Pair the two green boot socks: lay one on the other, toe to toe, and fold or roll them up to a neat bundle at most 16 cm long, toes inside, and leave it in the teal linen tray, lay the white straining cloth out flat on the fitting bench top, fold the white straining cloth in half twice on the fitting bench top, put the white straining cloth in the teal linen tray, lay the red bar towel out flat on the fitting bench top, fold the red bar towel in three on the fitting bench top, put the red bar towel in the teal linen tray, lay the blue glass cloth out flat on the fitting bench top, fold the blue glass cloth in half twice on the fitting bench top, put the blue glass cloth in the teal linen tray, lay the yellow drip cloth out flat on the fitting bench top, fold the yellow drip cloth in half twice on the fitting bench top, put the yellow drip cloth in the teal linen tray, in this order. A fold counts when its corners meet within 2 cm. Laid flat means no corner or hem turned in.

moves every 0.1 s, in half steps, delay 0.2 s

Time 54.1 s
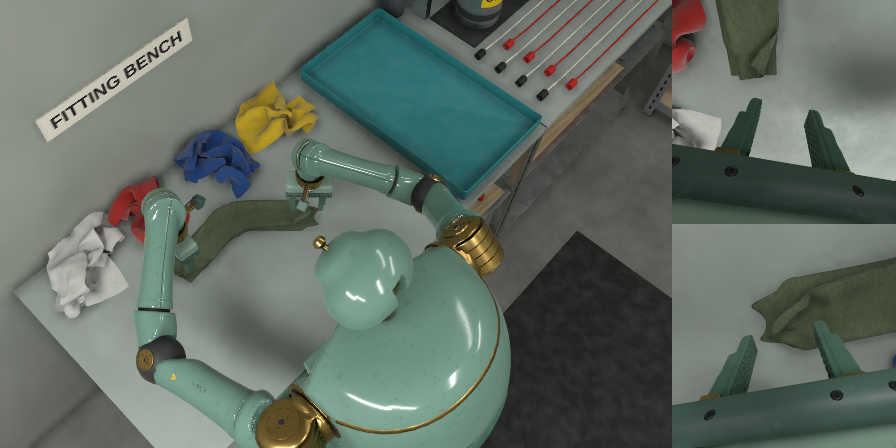C561 R489886474491600501401492494058e568854464 L421858424498600500564501423045e431823357

R504508499
hold
hold
R503506500
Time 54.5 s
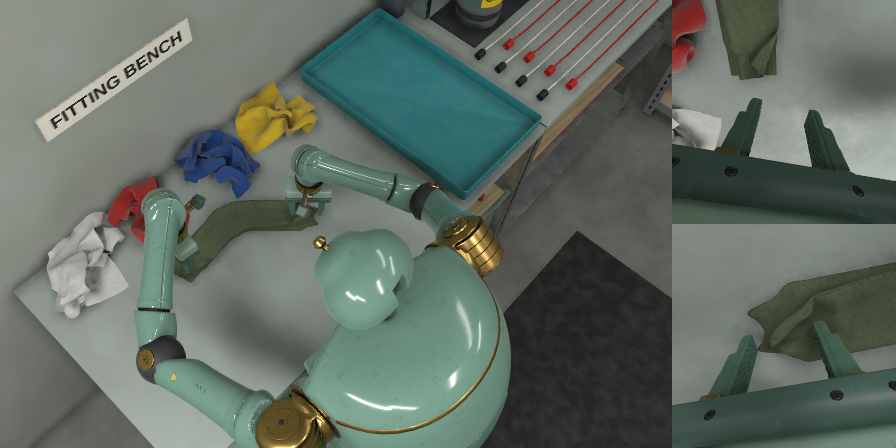C561 R488890474492600501400492494058e568856461 L421858424498600500564501423045e431823357

R503508500
R503510500
R503510500
R503510500
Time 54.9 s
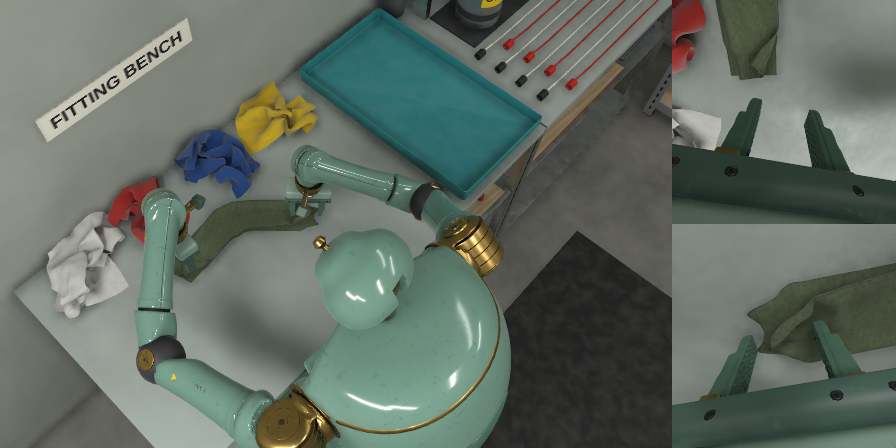C561 R488891474492600501400492494058e568856461 L421858424498600500564501423045e431823357

R504510502
R506510501
R504510499
R503510500
